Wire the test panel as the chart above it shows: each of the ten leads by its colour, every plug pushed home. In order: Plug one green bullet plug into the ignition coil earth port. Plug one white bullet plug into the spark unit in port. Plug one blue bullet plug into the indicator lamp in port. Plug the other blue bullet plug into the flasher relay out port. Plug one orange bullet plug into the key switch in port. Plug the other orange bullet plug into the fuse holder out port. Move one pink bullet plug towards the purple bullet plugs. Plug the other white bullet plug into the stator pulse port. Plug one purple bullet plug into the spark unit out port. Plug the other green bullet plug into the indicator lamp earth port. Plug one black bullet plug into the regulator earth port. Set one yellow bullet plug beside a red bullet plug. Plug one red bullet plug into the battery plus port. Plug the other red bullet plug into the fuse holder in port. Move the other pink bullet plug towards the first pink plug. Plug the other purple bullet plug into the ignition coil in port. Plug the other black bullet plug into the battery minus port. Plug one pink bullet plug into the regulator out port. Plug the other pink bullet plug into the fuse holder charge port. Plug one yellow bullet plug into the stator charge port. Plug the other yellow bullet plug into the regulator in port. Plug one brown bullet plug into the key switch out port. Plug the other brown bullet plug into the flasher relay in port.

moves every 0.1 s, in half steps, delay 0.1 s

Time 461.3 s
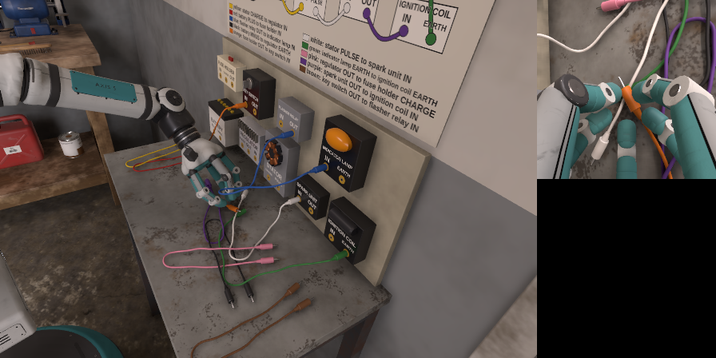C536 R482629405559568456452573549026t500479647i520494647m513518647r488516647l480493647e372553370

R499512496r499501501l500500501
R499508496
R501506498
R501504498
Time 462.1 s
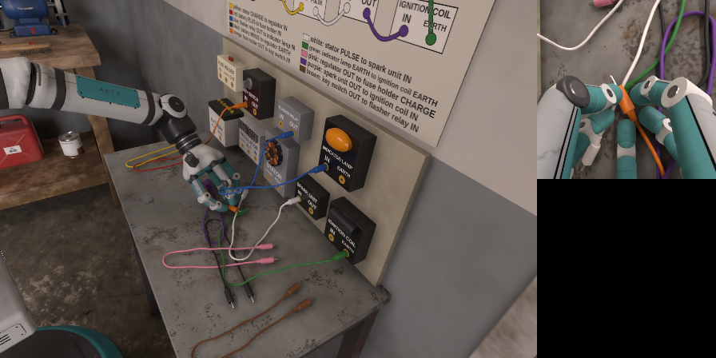C536 R482632405558568456452573549023t500481647i519494647m512516647r488516647l482494647e373553371

Rt500505500i495502500m497496500r503496500l505502500
Rt500505500i495502500m497496500r503496500l505502500
Rt500505500i494502500m496496500r504495500l505502500
Rt500502499i496501498m498497498r502497498l503501498
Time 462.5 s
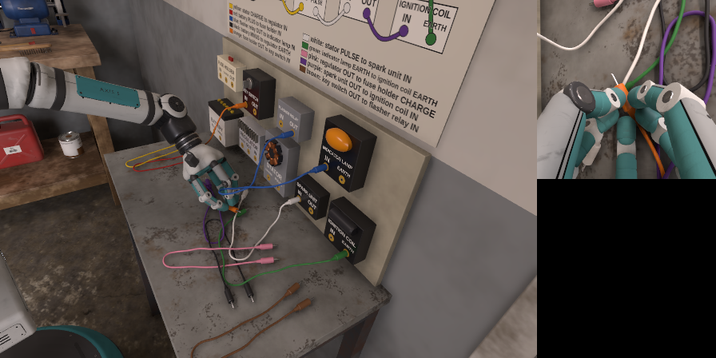C536 R482632405558568456452573549015t500486647i514495647m510512647r491512647l486495647e373553371

Rt500506497i492503495m494493495r506493495l508503495
Rt500509496i488504493m491490493r509489493l512504493
Rt500508496i488504494m491490494r509490493l512504494
Rt500505497i492502496m494493495r507493495l508503496
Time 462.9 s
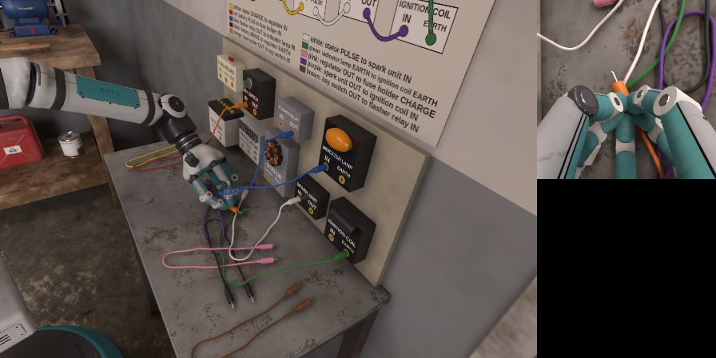C536 R482632405558568456452573549007t500490646i510497645m508509646r492509646l490497645e373553371

Rt500506497i491503495m493492494r507492494l509503495
Rt500499501i501499501m499500501r501501501l499500501
Rm498501501
Rl499500501
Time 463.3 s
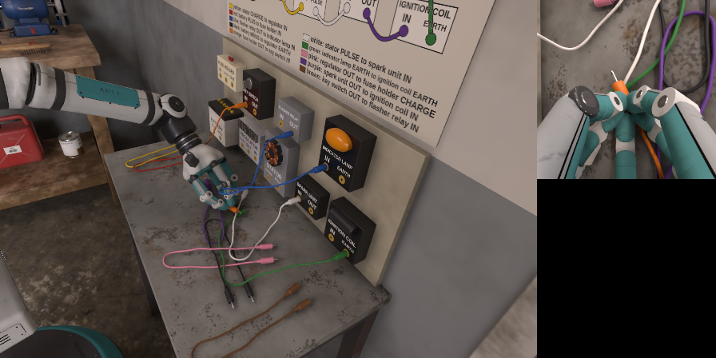C536 R482632405558568456452573549009t500489647i511496647m509510647r492510647l489497646e373553371

Rm497499499r503499499
Rm497498499
Rm496498499
R499496497m496498498r504498498
